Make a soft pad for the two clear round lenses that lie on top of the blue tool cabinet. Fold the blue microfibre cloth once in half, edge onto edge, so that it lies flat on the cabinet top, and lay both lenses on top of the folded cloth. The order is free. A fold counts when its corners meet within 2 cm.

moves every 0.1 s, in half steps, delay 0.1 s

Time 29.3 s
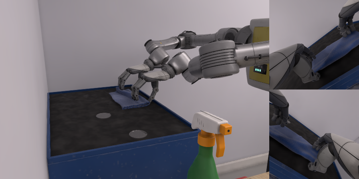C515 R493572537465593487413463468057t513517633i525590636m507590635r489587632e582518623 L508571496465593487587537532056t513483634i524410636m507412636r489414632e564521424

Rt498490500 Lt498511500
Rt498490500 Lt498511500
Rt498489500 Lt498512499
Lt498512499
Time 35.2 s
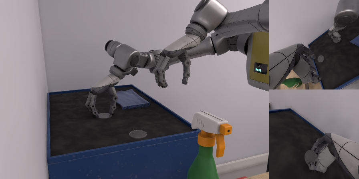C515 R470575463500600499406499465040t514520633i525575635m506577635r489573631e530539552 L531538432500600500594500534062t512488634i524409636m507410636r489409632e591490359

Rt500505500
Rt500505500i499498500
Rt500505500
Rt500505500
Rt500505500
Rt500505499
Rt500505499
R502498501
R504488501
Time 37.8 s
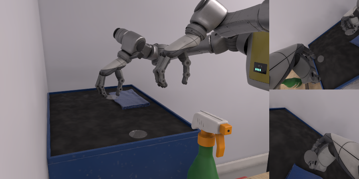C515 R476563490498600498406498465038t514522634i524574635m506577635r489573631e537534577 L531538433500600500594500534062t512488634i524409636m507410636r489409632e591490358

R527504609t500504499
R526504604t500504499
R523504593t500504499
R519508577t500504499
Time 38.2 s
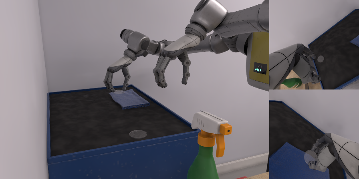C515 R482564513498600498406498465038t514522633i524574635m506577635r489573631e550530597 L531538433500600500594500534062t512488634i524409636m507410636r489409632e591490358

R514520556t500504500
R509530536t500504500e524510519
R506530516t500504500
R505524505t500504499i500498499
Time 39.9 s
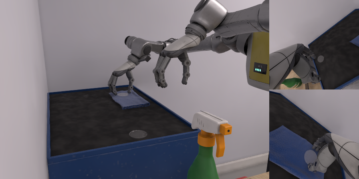C515 R485572527499600498406498465054t513516634i524586636m507586635r489587631e560529607 L531538433500600500594500534062t512488634i524409636m507410636r489409632e591490358

hold
hold
R502476499t499497501i500503500m500503500r500503500 L509498482i500501500
R503454495i500504500m500504500r500504500 L516498463
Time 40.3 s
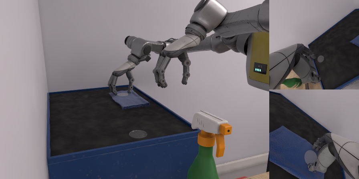C515 R485571527499600498406499465054t513515634i524586636m507586635r489587631e560529607 L531538432500600500594500534062t512488634i524410636m507410636r489409632e591490358

R510446472t500497500 L527498437
R515456444 L534498418e569498442
R518474416 L537498408
R521490398 L537498408
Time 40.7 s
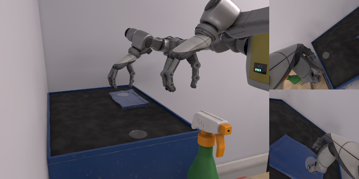C515 R486562519499600498406498466061t512512634i524589636m507590635r489590631e556526604 L537538418500600500594500534062t512488634i524410636m507410636r489409632e601490349

R522498392e439532418 L534498410
R520498392e441530412 L534498410
R523496390e443526404 L536498410
R523496390 L537498417
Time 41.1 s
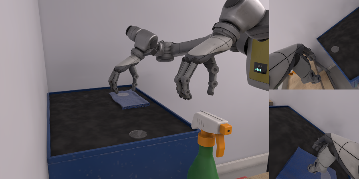C515 R490561496499600499406499466062t512512634i524589636m507590635r489590631e543531588 L544538399500600500594500534062t512488634i524410636m507410636r489409632e621490337

R523496390 L528496433
R522498392 L519498453
R522498394500500500500e464510395 L511498476
R520498394e470510395
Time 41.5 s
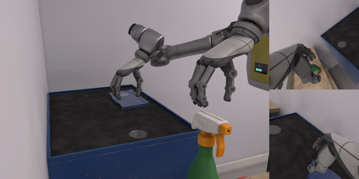C515 R495561472499600499406499466062t512512634i524589636m507590635r489590631e533534568 L549538386500600500594500534062t512488634i524410636m507410636r489409632e637489332

R520498394e476506394
R522498394e483502394
R524500395e489502394
R522504394e495502395
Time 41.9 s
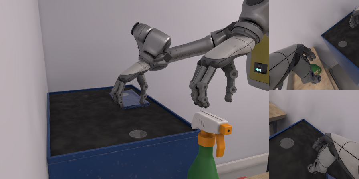C515 R499561449500600499406499466062t512512634i524589636m507590635r489590631e528535545 L549538385500600500594500534062t512488634i524410636m507410636r489409632e638489332

R521516396e502506399
R519526406e508508407
R516530426 L501498502
R511526451e506498454
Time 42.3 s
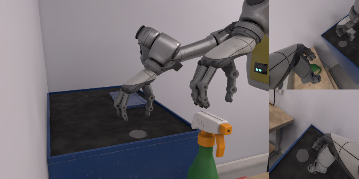C515 R503565427500600500406499466062t512512634i524589636m507590635r489590631e528535523 L549538385500600500594500534062t512488634i524410636m507410636r489409632e638489332

R506514477e501492480
Re497486495
R501500502
hold
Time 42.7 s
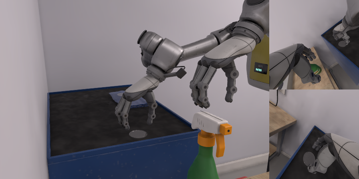C515 R504568422499600499406499466062t512512634i524589636m507590635r489590631e528534518 L549538385500600500594500534062t512488634i524410636m507410636r489409632e638489332

hold
hold
hold
L501498504
R500498508 L500498506
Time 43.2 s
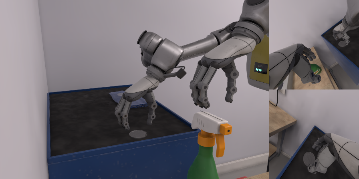C515 R504569421499600499406499465062t512512634i524589636m507590635r489590631e528534518 L549538385500600500594500534062t512488634i524410636m507410636r489409632e638489332

hold
hold
hold
R501512504 L501496502
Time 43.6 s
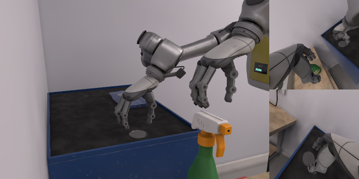C515 R504569422499600499406499466062t512512634i524589636m507590635r489590631e528534518 L549538385500600500594500534062t512488634i524410636m507410636r489409632e638489332

R501528504t500503500i500499500m500498500r500498500
R501534504t501506500i500496500m500495500r500495500
R501528502m500495500
R501516502t501505500i500496500m500495500r500495500
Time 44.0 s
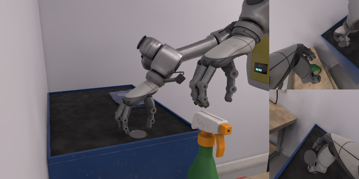C515 R503574422499600499406499466057t513514634i524588636m507588635r489588631e528536519 L549538385500600500594500534062t512488634i524410636m507410636r489409632e638489332

Ri500495500m500495500r500495500
Ri500495500m500495500r500495500
Rt501504500i500494499m500495500r500495500 L499500502
Ri500494499m500495500r500495500
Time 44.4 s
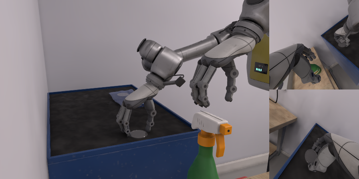C515 R504575422499600499406499465049t513517634i524583636m507581635r489582631e528537519 L549537386500600500594500534062t512488634i524410636m507410636r489409632e638489332

Rt500500501i500494500m500499500r500495500
Rt500504500i500499500r500496500
Rt500508499i500498499m500499499
Rt501510499i500496499m500497499r500497500
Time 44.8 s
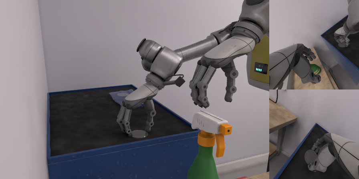C515 R503575422499600499406499465046t513517634i525578636m506579636r489576631e528537519 L549538386500600500594500534062t512488634i524410636m507410636r489409632e638489332

Rt501509499i500496500
Rt501509499i500497500
Rt500509499i500497500m500497500
Rt500506500
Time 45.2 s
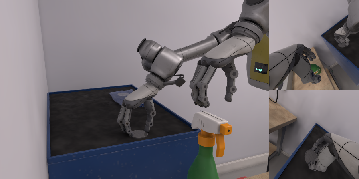C515 R504575422499600499406499465039t514522634i525576635m506578635r489573631e528537519 L549538386500600500594500534062t512488634i524410636m507410636r489409632e638489332

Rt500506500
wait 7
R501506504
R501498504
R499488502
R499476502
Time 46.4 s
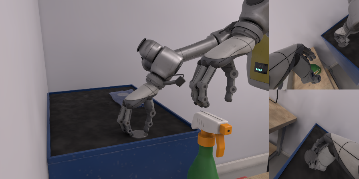C515 R504574422499600499406499466038t514523634i525575635m507578636r489573631e528536519 L549538385500600500594500534062t512488634i524410636m507410636r489409632e638489332

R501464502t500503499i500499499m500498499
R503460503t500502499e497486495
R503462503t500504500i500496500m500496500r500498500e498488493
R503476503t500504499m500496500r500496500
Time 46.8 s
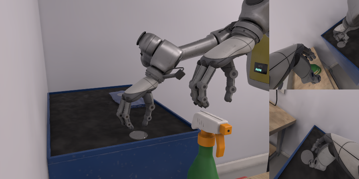C515 R503568422499600499406499466033t515526633i525574634m506576635r489573631e528533519 L549538385500600500594500534062t512488634i524410636m507410636r489409632e638489332

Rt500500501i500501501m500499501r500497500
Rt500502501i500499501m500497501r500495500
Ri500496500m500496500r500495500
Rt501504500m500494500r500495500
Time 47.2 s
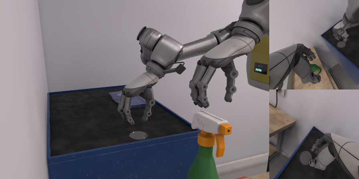C515 R503566422499600499406499466029t515528634i525573636m506573636r489569631e527532518 L549538385500600500594500534062t512488634i524410636m507410636r489409632e638489332

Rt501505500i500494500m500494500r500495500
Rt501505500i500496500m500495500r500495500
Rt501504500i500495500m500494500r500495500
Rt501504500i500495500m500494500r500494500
